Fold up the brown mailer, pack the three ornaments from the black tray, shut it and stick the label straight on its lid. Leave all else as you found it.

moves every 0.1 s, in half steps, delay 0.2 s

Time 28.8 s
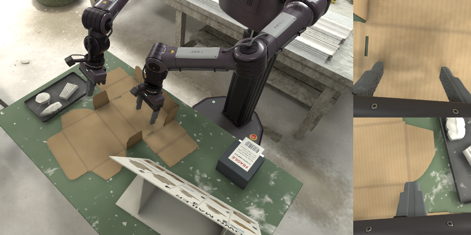C554 R422693419470593476437500578000e476612501 L476714410476595480437500578085e558624397

L502514501
L504522500
L504528500
L504530500
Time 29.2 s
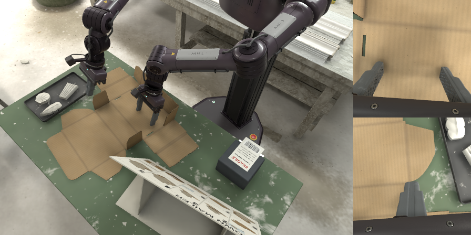C554 R423692419470592476437500578000e476612501 L475715410475595480437500578085e558625398

hold
hold
hold
hold
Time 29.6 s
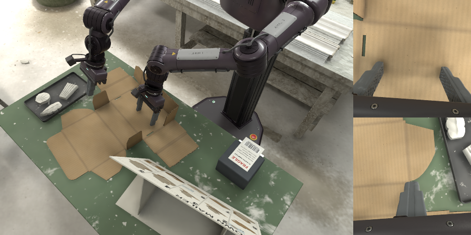C554 R423692419470593476437500578000e477612500 L475715410475595480437500578085e558626398

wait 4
R490520497496500503500 L504532500
R481544492494500506500
R479560489496500507500 L504534500
R484564487 L504536500
R490558490499500502500
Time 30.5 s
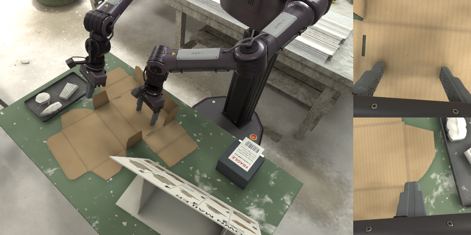C554 R421697419468591474437500578000e477615500 L475715410475595480437500578085e558626398

R492546493
R497526501
R507508508
R511492513501500498500
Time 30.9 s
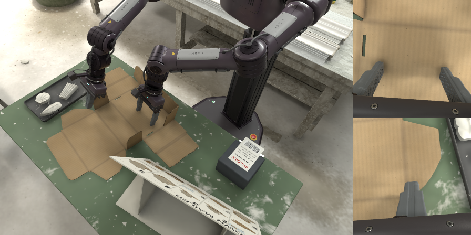C554 R418709417467590474437500578000e484623491 L475715410475595480437500578085e558626398

R516486516503500495500
R522482519506500494500
R525476521507500492500
R527472522508500490500
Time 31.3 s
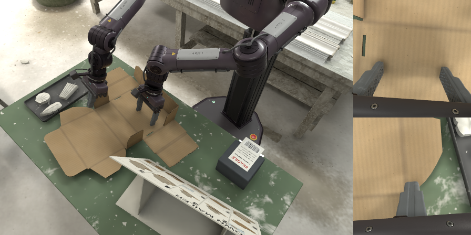C554 R420708418467591474437500578000e481621496 L475715410475595480437500578085e558626398

R529468523508500490500
R537474532508500490500e481476531
R545480538508500490500
R549490543508500490500
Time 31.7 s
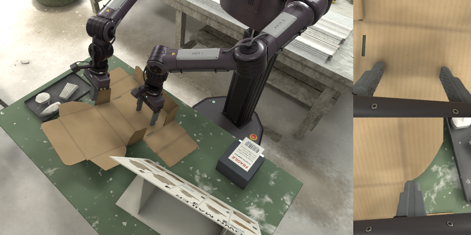C554 R425701422472593477437500578000e477617502 L475715410475595480437500578085e558626398

R549500543
R549510540506498494500
R545518538
R536520531505500496500
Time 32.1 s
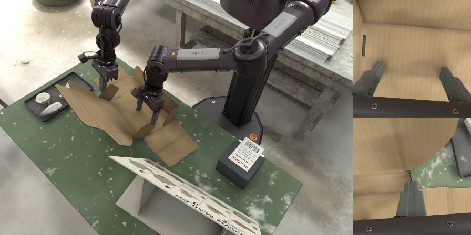C554 R434696429475595480438500578000e472614512 L475715410475595480437500578085e558626398

R527520522
R514516512
R506510506
hold
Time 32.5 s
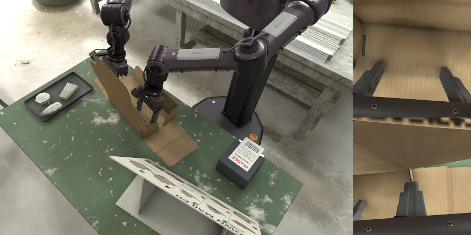C554 R442697435477595481437500578000e470615519 L475715410475595480437500578085e558626398

hold
L497500496502500496491e493492505
L492464493501502498482e492474498
L496422491e503460481
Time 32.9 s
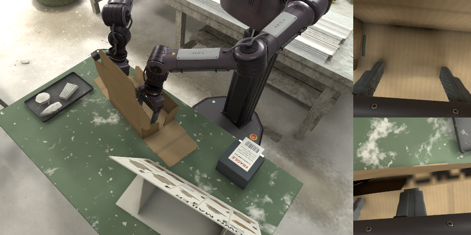C554 R443698436477596482437500578000e470616520 L475715410475595480437500578085e558626398

L514402492498500504481e517458468
L537408486497500505500e533460456
L555424478496500507500
L573458467493500508500
